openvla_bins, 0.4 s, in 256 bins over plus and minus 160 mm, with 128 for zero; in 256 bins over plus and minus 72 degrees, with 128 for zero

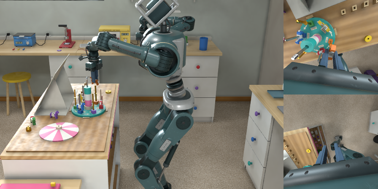R 14 -314 2380, 0 93 37, 100 -1 3, 24. L -289 -89 2081, 0 92 38, 50 -33 80, 15. Base. Camera 887, 0 -93 -38

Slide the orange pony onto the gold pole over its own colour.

128 128 128 128 128 128 55 128 132 130 128 128 128 16 128 128 128
